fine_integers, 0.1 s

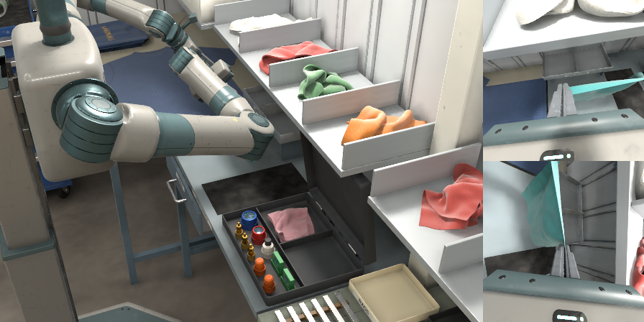R 557 248 260, 68 17 -72, 74 -20 65, 2. L 554 465 268, 67 0 -74, 0 -100 0, 2. Base. Camera 7 -1286 1191, 28 77 -58, 94 -35 -2
55701,24814,26029,19842,17300,9536,175,55398,46479,26760,29273,-29,11318,177,0,0,0

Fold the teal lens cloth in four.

55705,24809,26034,19828,17305,9538,0,55393,46497,26759,29283,-18,11321,0,8,3,2
